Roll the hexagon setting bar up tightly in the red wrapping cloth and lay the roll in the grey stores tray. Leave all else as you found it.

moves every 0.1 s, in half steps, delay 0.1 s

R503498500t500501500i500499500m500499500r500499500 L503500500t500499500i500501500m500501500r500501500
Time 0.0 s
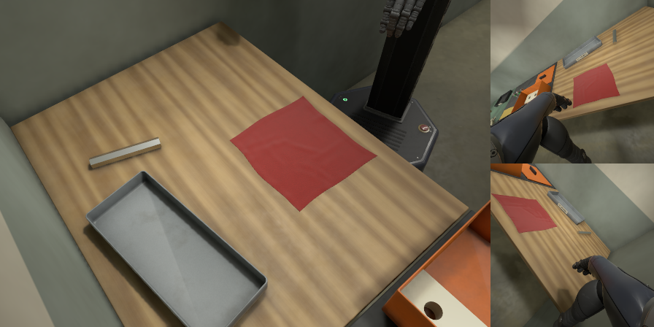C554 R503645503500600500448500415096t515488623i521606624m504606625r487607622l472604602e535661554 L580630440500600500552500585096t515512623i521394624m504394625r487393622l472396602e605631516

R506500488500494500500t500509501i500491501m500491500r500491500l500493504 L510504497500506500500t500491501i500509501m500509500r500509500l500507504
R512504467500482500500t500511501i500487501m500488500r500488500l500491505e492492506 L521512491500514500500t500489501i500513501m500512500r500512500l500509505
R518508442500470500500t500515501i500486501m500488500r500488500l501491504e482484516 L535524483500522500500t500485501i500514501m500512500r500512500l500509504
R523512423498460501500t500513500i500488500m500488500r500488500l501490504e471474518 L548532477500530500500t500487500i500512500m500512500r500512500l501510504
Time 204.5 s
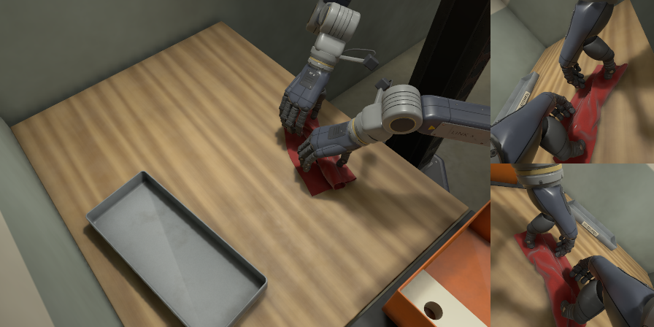C554 R532679406500600499434499425049t515517623i521581625m504581625r487582622l472584609e553670493 L540683380500600500597500475053t515487624i521419625m504419625r487418621l472416609e639646355

Rt500492502
Rt500492502
Rt498496501
Rt499501500 Lt499499500
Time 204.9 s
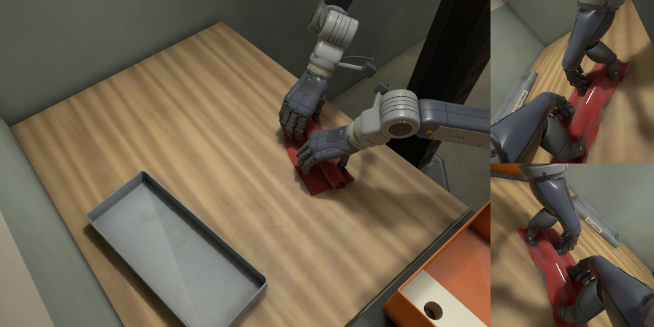C554 R532685406501600501434501425057t516508624i521581625m504581625r487582622l472584609e554671494 L539685380500600501597500475054t516488624i521419625m504419625r487418621l472416609e639647356

Rt500505500i500498500r500493500l500494500
Rt500512499i500495500m500498500 L505496503
R503494500t501517499i500492500m500496500r500495500 L502496503
Rt499501500i500502500m500501500r500505500l500504500 Le498494494
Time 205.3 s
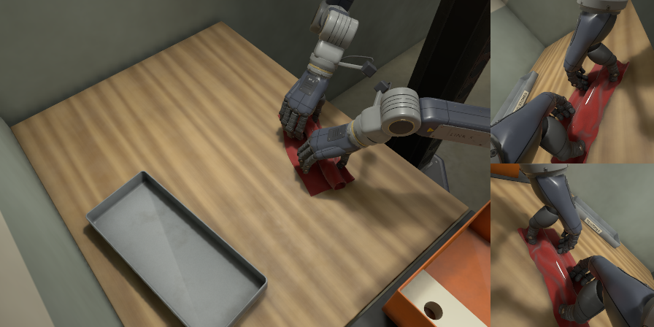C554 R532684407500600500434500425050t516514624i521578625m504580625r487576622l472579609e556671495 L540684380500600500597500475054t515488624i521419625m504419625r487418621l472416609e639647356

Rt499495500
Rt499491500
Rt499496500l500502500
Rt500502500i500498500m500499500r500498500l500498500 Lt500498500i500502500m500502500r500502500l500502500
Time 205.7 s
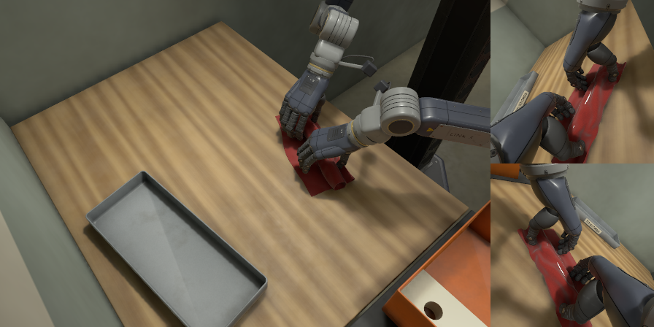C554 R532684407500600499434500424054t515512624i521581625m504581625r487582622l472583609e555671495 L540684380500600500597500475054t515488624i521419625m504419625r487418621l472416609e639646355

R501502502t500512500i500489500m500490500r500490500l500489500 L504500502t500490500i500510500m500510500r500510500l500510500
R502504503t500513500i500488500m500488500r500488500l500488500 L504502502t500488500i500512500m500512500r500512500l500512500
Rt500512500i500489500m500488500r500488500l500488500 L502502503t500489500i500512500m500512500r500512500l500511500
Rt500510500i500488500m500488500r500488500l500488500 Lt500490500i500513500m500512500r500512500l500512500
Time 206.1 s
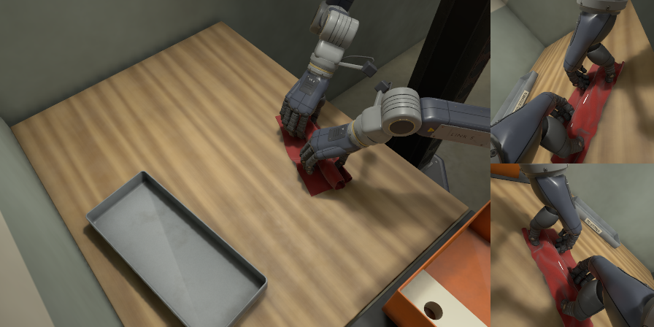C554 R532684407500600500434500424037t515521625i521573625m504572625r487572622l472573609e556671495 L540684380500600500597500475037t515480624i521428626m504429625r487428621l472427609e639647355

Rt500501499i500494499m500494500r500495500l500496500 L501500502t499489500i500513500m500507500r500510500l500505500
Rt500517496i500489498m500497499r500496500l501497500 Lt499501500i500502499m500506500r500505500l501506500
R502498503t501532490i499482495m500494498r500496500l501498500 L502498499t499489498i500512497m500503499r500507500l501507500
R501496504t502539486i499478493m500492497 Lt500474493i500520495m500507498r500506500l500508500
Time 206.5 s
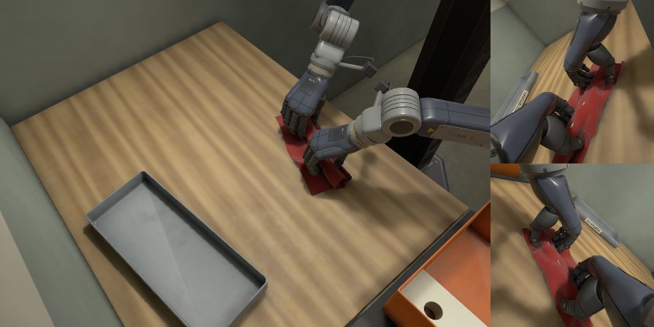C554 R532684407500600500434500425029t517523624i521570626m504564625r487564622l472566609e556671495 L540684380500600500597500475031t517480626i521431627m504438626r487439621l472435609e640647355

Rt501534487 L502498499t502461486i499525492m500509496r500506500
R501496504l500498500 L503498500t501461485i499526491m500509496
Ri500477493r500499500 L503498500t499465486l500501500
Rm501493497 L503498498t498472489i500524492
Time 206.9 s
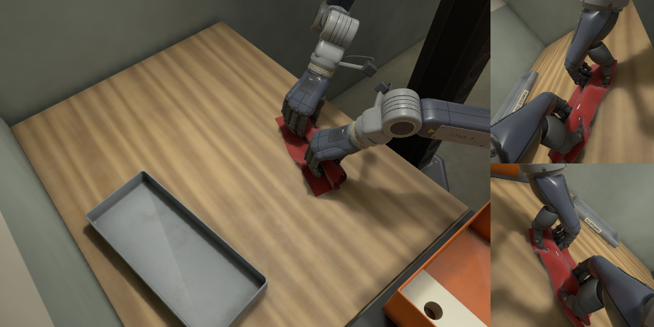C554 R532684407500600500434500425019t521533623i520570626m503562624r487560622l473562609e556672495 L540684380500600501597500475014t521468623i520434626m504443624r487445622l472442609e640647355

R498496504t498528488i500476493m501492497r500499500l500499500 Lr500501500l500501500
Rr500499500l500499500 L502496499i499525492m501507498l500502500
R499482506r500499500 L502482499i499525492r500502500
R501462504l500499500e466486489 L502462499t497474489
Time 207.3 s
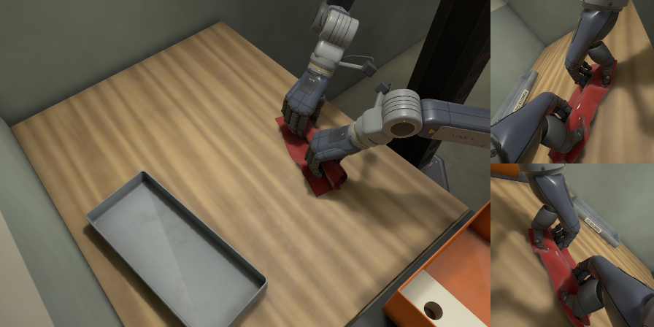C554 R532684407500600500434500425019t521533623i521571626m504562624r487559622l473561609e556672496 L541684380500600501597500475014t522468623i520434626m504443624r487446622l472444609e640647355

R500450503e455480482 L500450497t497476491i501524493r500502500l501502500
R496446501 L498446497t496478492i500522494m500506498
R488444494500494500500t498528488 L497444492500496500500t496479493
R479442486500486500500 L494444489500488500500t495481494i499521494r500501500l500501500
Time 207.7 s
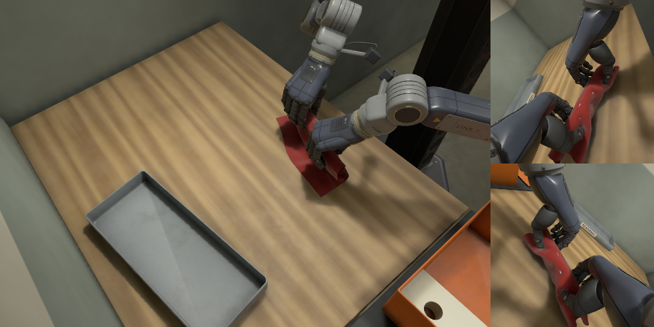C554 R531674407500600500434500424019t521533623i521571626m504562624r487559622l473560609e549668492 L540674379500600501597500476014t523468623i521433627m504444625r487448622l473446609e638643353

R463440476500476500500 L487440480500480500500t494483495i499520494m500504498e478466482
R449436464500468500500 L481434472500472500500t494485496i500518495m500503499r500501500l500501500e471458479
R441438455498464501500 L474438464499468498500t494488497i500517496
R435446447498464501500 L469446461499466498500t494489497i500516496m501502499
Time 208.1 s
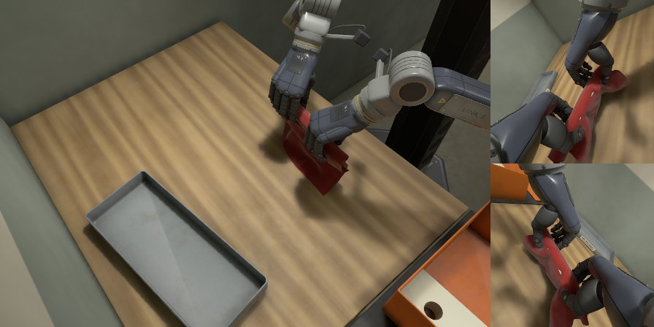C554 R523661400500600500450500413018t522533623i521570626m504562624r487559622l473560609e536659485 L536661374500600501600500494015t523470624i521434627m504445625r487449622l473447609e633637349

R431458442500466500500 L465458459498466501500t494490497i499515496
R431466442497468500500i499476493r500499500 L464470457498468501500t493490498i499515497
R443476450497472500500 L469478464500476500500
R458482467497480500500m500491497 L477484475498484501500t494488497i500515496
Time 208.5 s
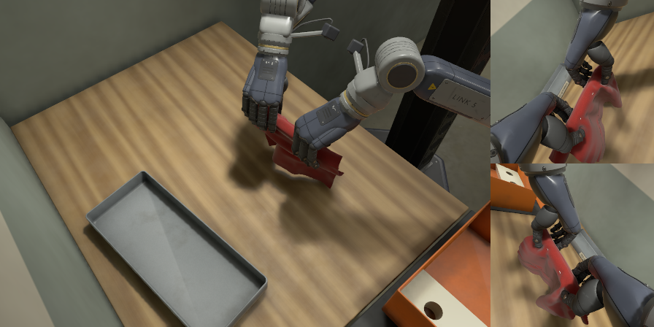C554 R507654385501600501475501403018t522534623i521570626m504562624r487558622l473560609e524644474 L527654364501600501598499521017t522472625i521434628m504445625r487449622l473447609e624629348

R476488483497490502500t497528488i499475492 L489490486498490501500t494489497i500515496r500501500l500501500
R489492496l500499500 Lt494491498i500514497m500502500
Lt493492498i500513497
Lm500501500
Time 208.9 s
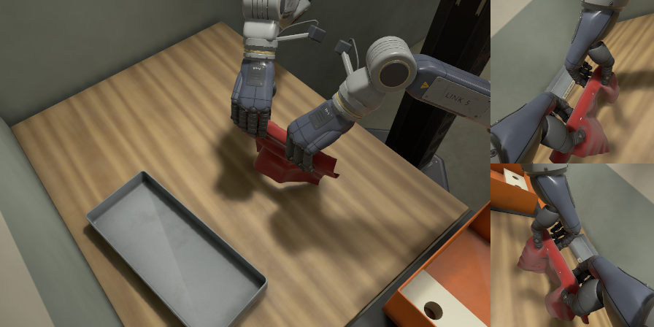C554 R505653382500600500480500402017t522534623i520570626m503562625r487558622l473560609e523642473 L525653362500600501597500526018t522472625i521434628m504445625r487450622l473448609e622628348

R497496505499500498500 Lt493493499i500513497
Li500512497
Lt494494499
hold
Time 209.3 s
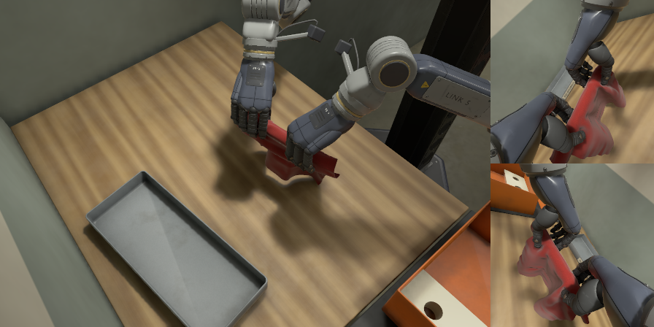C554 R505653382500600500480500402017t522534623i520570626m503562625r487558622l473559609e523642473 L525653362500600501597500526019t522474625i521434628m504445625r487450622l473448609e622628348

R496496501 L503496498r500501500
R483496488 L490498485
R469498476 L477500470e484486500
R462508468 L469508464e483486501
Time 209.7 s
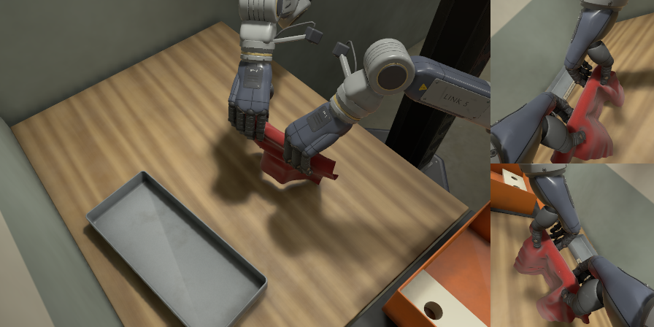C554 R503653380500600500480500402016t522535622i520570626m503562625r487558622l473559609e523641472 L523653360500600501597500526020t522474625i521434628m504445625r487451622l473448609e621628348

R465518472r500499500 L474518467
R485528491 L493530488
R506536513 L512538509
R515540526 L525540521t494493499
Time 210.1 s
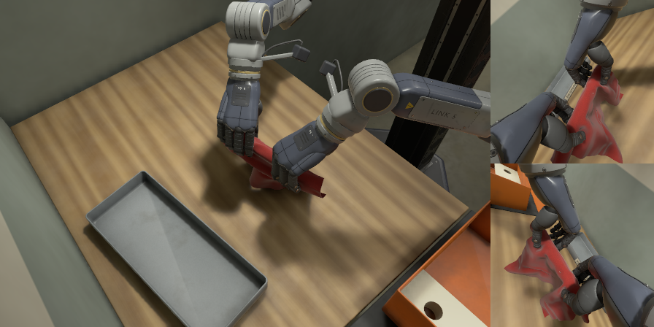C554 R498659375501600500480500402016t522535622i520570626m503562625r487557622l473559609e523638468 L519659355500600501597499526020t522475625i521434628m504445625r487451622l473448609e619628349

R519538531 L527538525
R522536531e510532533 L528536526
R522534531 L529536528
R524532534 L531532529
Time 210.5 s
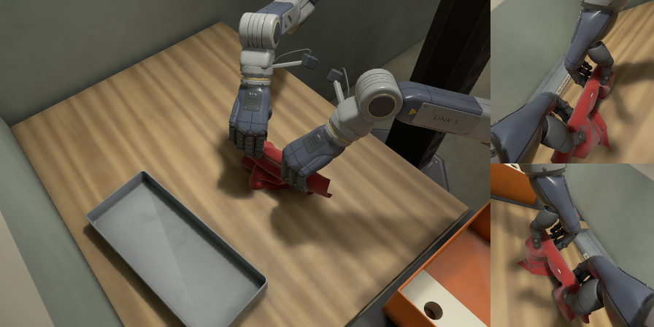C554 R503668381500600500480500402016t522535622i520570626m503562625r487557622l473559609e526647474 L524668361500600501597500526020t521475626i521434628m504445625r487451622l473448609e624635350

R526530536 L532530531e525522506
R526530536 L532530531l500501500e525520506
R526528533 L532528531
R522524531 L531524529
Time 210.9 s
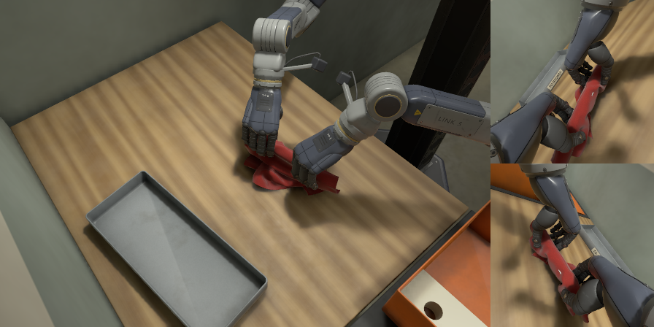C554 R509676387500600500480500402016t522535622i520570626m503562625r487557622l473559609e531655481 L530676367500600501597500526020t521475626i521434628m504445625r487451622l473449609e629641352

R522520531 L529520528
R522516531 L528518526
R521514530 L528516526
R518512526 L526512523
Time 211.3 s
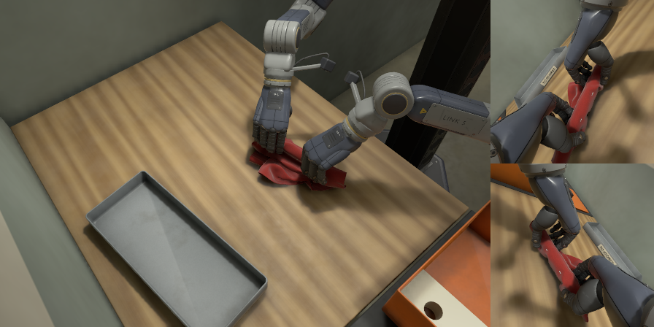C554 R515681393500600500480500402016t522535622i520570626m503562625r487557622l473559609e537661487 L536681373500600501597500526020t521475626i521434628m504445625r487451622l473449609e634646355

R516508523 L520508520
R512506521 L519506518e511502501
R510504520 L518504516
R507500512 L512500509
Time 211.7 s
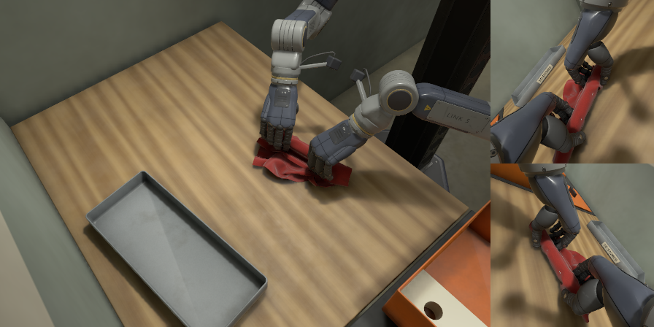C554 R519683397500600500480500402015t522536622i520570626m503562625r487557622l473559609e542664491 L540683378500600501597500526020t521475626i521434628m504445625r487451622l473449609e637649357

hold
hold
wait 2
L501498502500500500500
hold
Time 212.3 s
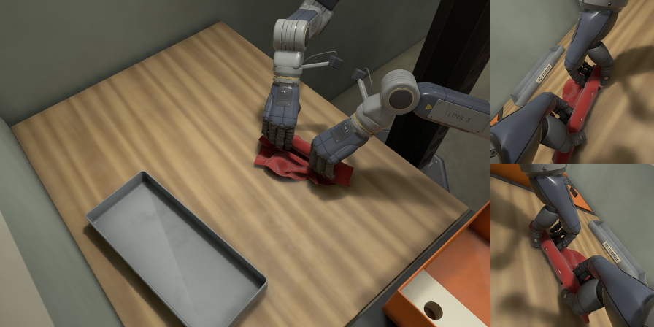C554 R520684398500600500480500402015t522536622i520570626m503562625r487557622l473559609e543665491 L540684378500600501597500526021t521475626i521434628m504445625r487451622l473449609e638649357

hold
hold
R498496504t498526489i500478493
R498498504t496518493i501481495m501496498r500505501l499504501 L506498501t494496499i500506499m499496501r500494501l498494501
Rt494498500i501496498m501508500r500513501l499512501 L506498501500502500500t494505499i500495499m499484501r500485501l497481502
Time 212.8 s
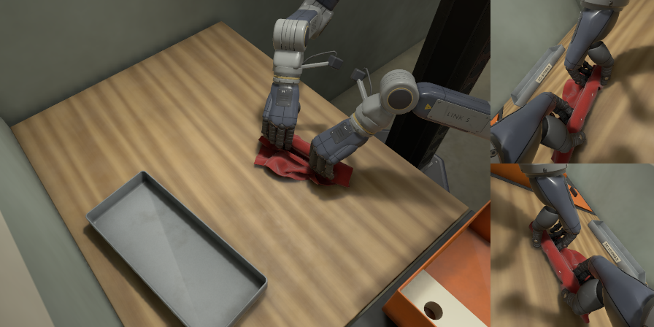C554 R520684398500600500480500402015t523536622i519570626m503562625r487557622l472559609e543665491 L540684378500600501596500526021t521476626i521435628m504445625r487451622l473449609e638649357

R497498502t493479502i501509499m501517500r500518500l498520501 Lt494512499i500485498m500479500r499470500l499471501
R497498502t492475502i501512499m500519501r500520499l500519500 L503498500t495512498i499486498m500478499r500475500
R500498503t494476500i501513499l501513499 Lt497510498i499487497m500486499r501485499
Rt497489500i501506500r500508499l502507498 L501500502t500504499i500494499m500491500r501492499l502493498
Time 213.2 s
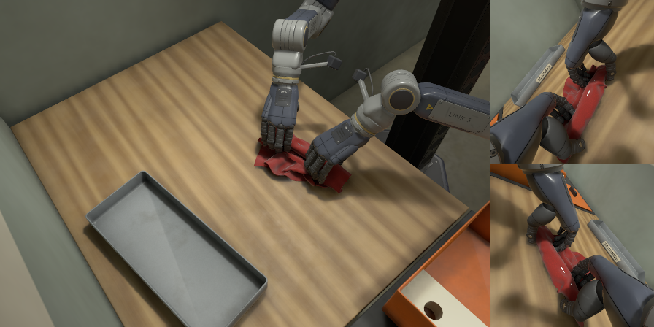C554 R519684398500600500480500402049t516516624i521580625m504579625r487577622l471580610e543665492 L541684378500600501597500526050t515487625i521421626m504423625r487423622l471421611e638649357

Rt500498500i500501500r500503500l501503499 Lt500501500i500498500m500495500
R501498502 L501498502m500496500l501496499
Rt501503500
R501496502 L501496502i500501500
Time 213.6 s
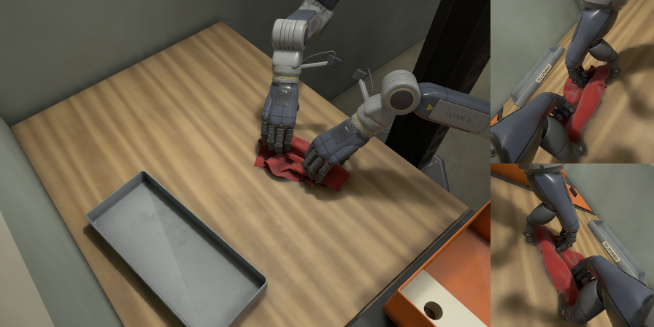C554 R519684399500600500480500402057t515510624i521583625m504582626r487583622l472585609e543665492 L541684378500600501597500526057t515489624i521417625m504417625r488417621l472415609e639649357

R501496502
R501496502 L501496502
R501492502 L501492502
R501472502 L501472502m500501500
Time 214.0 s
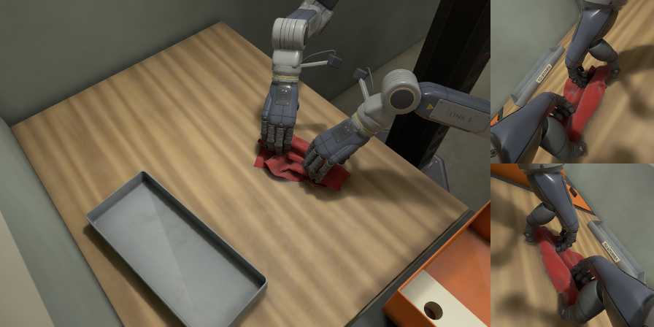C554 R519683399500600500480500402056t515511624i521583625m504582626r487583622l472585609e543665492 L541683378500600501597500526057t515489624i521418625m504416625r488417621l472415609e638649357

R498450504 L503450498
R478436515 L517438479m500502500
R455434530 L532434457e525468473
R435450544 L546448439e548472477
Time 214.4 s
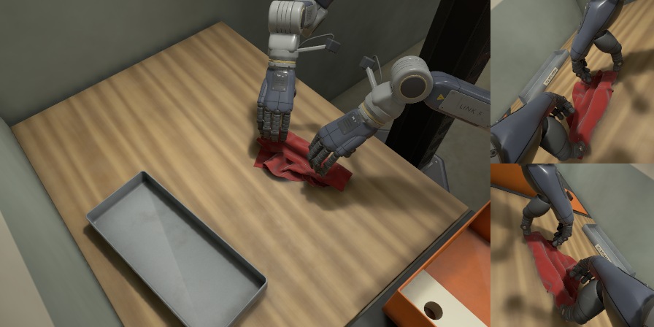C554 R516672401500600499480500402056t515511624i521583625m504582626r487583622l472585609e538662490 L543672375500600501597500526057t515489624i521418625m504417625r488417621l472415609e638646354

R426468548 L554468430e561484490
R438480541 L545482441e552490498
R459488529 L529486459
R480494516 L515492480
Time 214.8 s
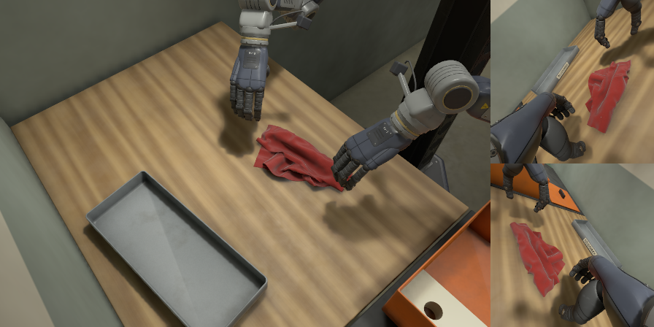C554 R501665410500600500480500402056t515511624i521583625m504582626r487583622l472585609e532658493 L553665361500600501597500526056t515489624i521418625m504418625r488417621l472415609e650642352

hold
hold
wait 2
L501500502
R500502500 L498502501
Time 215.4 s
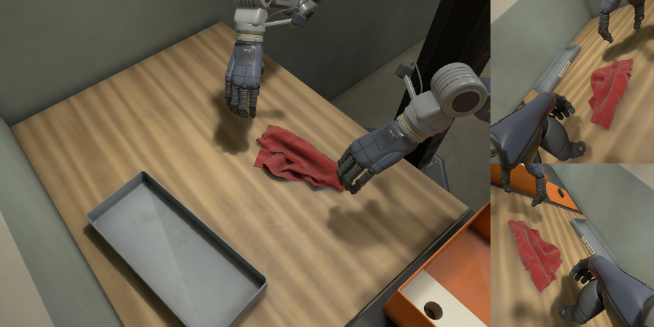C554 R500665411500600500480500402056t515511624i521583625m504582626r487583622l472585609e531657494 L554665359500600501597500526056t515489624i521418625m504418625r488417621l472415609e652641352

R499502498 L497502500
hold
L501500502
hold
Rt500503500i500497500m500497500r500497500l500498500 Lt500497500i500502500m500502500r500502500l500502500
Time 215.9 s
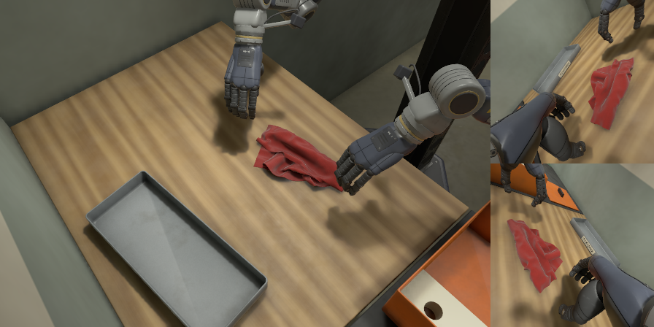C554 R499665410500600500480500402056t515511624i521583625m504582626r487583622l472585609e531657494 L554666359500600501597500526056t515489624i521418625m504418625r488417621l472415609e651641352

R503502495498494501500t500511500i500489500m500489500r500489500l500489500 L495500504500506503500t500489500i500511500m500511500r500511500l500510500
R505504483496488501500t500512500i500488500m500488500r500488500l500488500 L486504508499514506500t500488500i500512500m500512500r500512500l500511500
R506508469492480499500t500511500i500488500m500487500r500488500l500489500 L477508510501520507500t500489500i500512500m500512500r500512500l500510500
R508510461490472497500t500510500i500490500m500494500r500494500l500494500 L470510513500526510500t500490500i500508500m500510500r500510500l500511500
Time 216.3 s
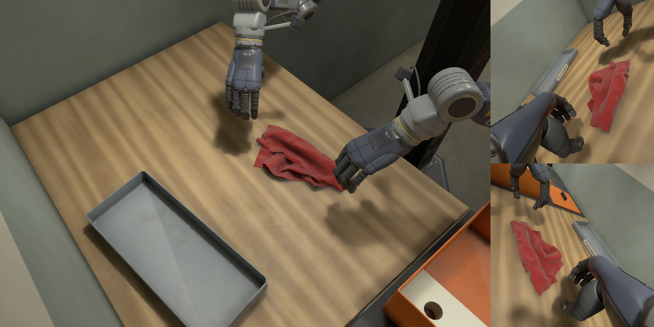C554 R500666408500600498486498401036t515521624i521572625m504572626r487572622l472574609e531657493 L551666360498600501598502519036t515479624i521428625m504428625r488427622l472425610e651642352

R507512454489468499500t500508500i500495500m500494500r500494500l500495500 L464512516501532512500t500492500i500505500m500505500r500505500l500505500
R509514447486464498500t500503500i500496500m500496500r500496500l500495500 L460514517501536514500t500497500i500505500m500504500r500504500l500505500
R510514444486462498500i500499500m500499500 L458514518501538514500t500497500m500502500r500502500
R508514445486462498500t500507498i500494499m500497499 L458514518501538514500t501496499i500504499
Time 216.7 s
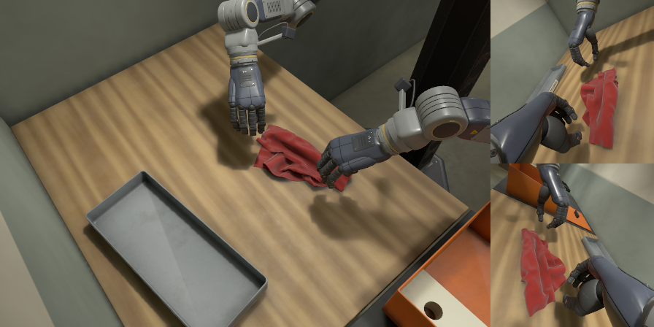C554 R502669396504599489513489401021t515529624i521565625m504564626r487565622l472567609e529654488 L542670363489599503599511493021t515472624i521435626m504435625r488435622l472432610e649643353

R509514447486464498500t500501500i500499500m500499500r500499500 L458514518501538514500t500499500i500501500
R509514450486466498500t500507498i500496499m500497499 L461514515501536514500t500499500
R508516458487470500500t500498501i500502500m501500500 L470516513500530513500e471502502
R505518471490476500500 L477518510500522510500
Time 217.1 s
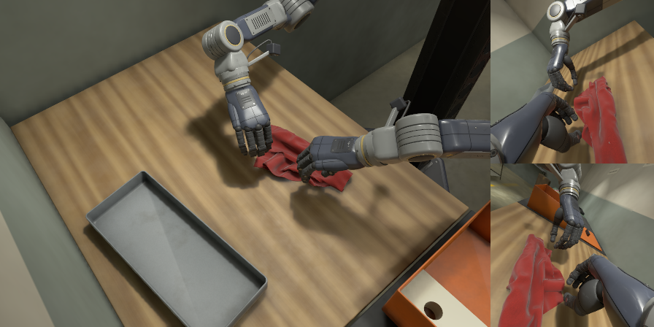C554 R504674382510598480541478411013t515534623i521561625m504562625r487564622l472566609e526647476 L532674367480598509591522464018t515470624i521437626m504436625r488436622l472434610e641644353

R505522483494486499500m500501500 L488522507501512504500
R505528493 L494528505500504503500
R502530499 L498530504
R501528502 L501528502500500500500
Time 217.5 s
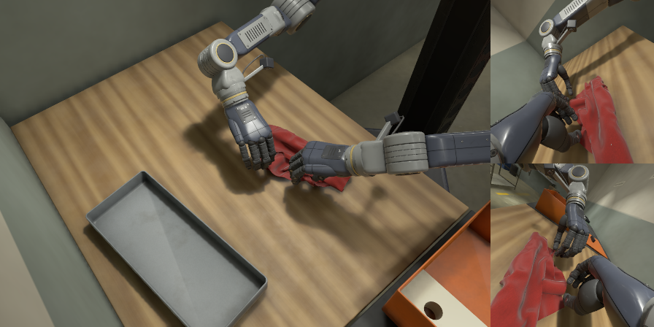C554 R504679380512597479547476415018t515531624i521563625m504563625r487564622l472566609e527646473 L530679368478597511588524459017t515469624i521437626m504436625r488436622l472434610e639646355

R501522502 L501524502
R501516502 L501516502
R501508502 L501508502
hold
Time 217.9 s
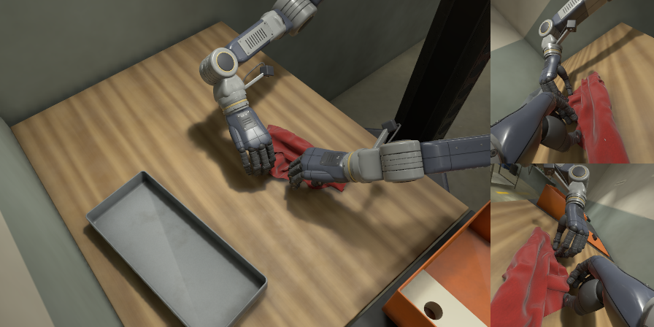C554 R504684380512597479546476415018t515531624i521563625m504563625r487564622l472566609e528647473 L530684368478597511588524459017t515469624i521437626m504436625r488436622l472434610e639649357

Lt500501500
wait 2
R502502503 L501502502
R502504503 L501506502t500501501
R500504503 L501510502
R500506503 L501512502t500502501
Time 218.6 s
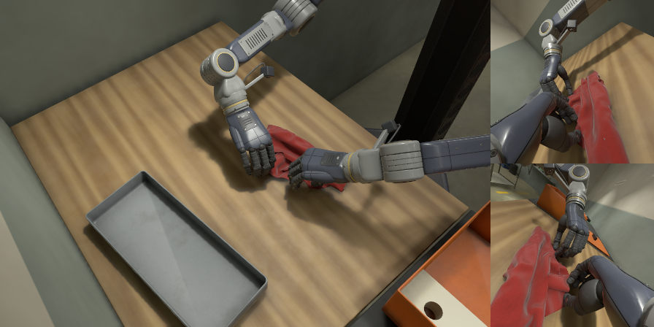C554 R504684380511597479546476415017t515531624i521563625m504563625r487564622l472566609e528648473 L530684368478597511588524459017t515469624i521437626m504436625r488436622l472434610e639649357

R498506501 L502510499t500503501
R495506504500498500500t500498500 L501508494500502500500t500504501
R489506506500496500500 L500508487500504500500t500505501
R485504510500494500500t500496501 L500508480500506500500t498507501
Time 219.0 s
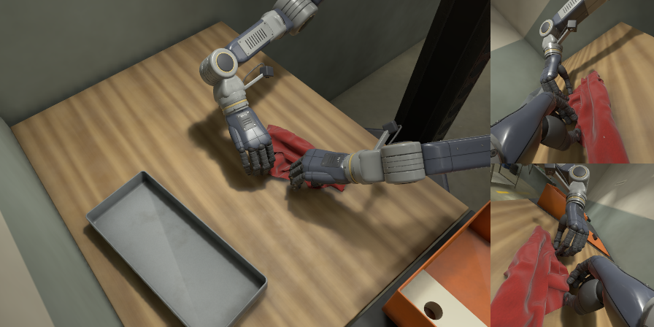C554 R504684380511597479547476415015t516533624i521563625m504563625r487564622l472566609e528647473 L530684368478597511588524458014t516466624i521437626m504436625r488436622l472434610e639649357

R481504512500492500500t499494501i500501500r500499500l500499500 L503506478500508500500
R481504515500492500500t499499501i500499500m500499500r500495500l500495500 L506506475500508500500t496509502
R482504516500494500500t499504499i500497499 L507506474500508500500t496510502
R484504518500494500500t500505499i500495499m500498499 L507506477499508498500t496511502
